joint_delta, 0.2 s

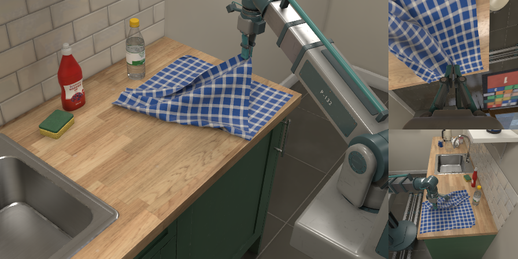R joints 23 108 70 72 1 -108 -10, 579 -222 335, 1 1 -100, -21 -98 -1, 2. Torso joints 625. Base. Camera -102 983 1124, 46 -63 -63, -79 -61 4

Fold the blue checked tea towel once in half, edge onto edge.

R561469486486495533538498 B500500500
